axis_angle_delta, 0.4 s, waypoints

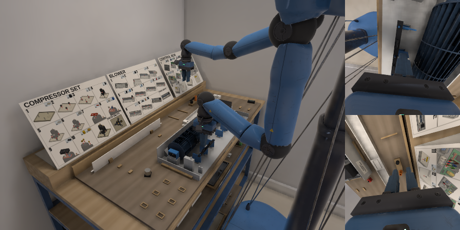R 718 -304 206, -1 0 -100, 100 -9 -1, 22. L 356 142 77, 0 0 -100, 100 0 0, 0. Base. Camera -1 909 666, 50 -73 -46, -83 -56 -2

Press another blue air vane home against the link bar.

right position: 0.0 0.0 0.0
left position: 0.0 0.0 -0.3; rotation: -0.82 -0.48 -0.32 0.1
base: 0.0 0.0 0.0
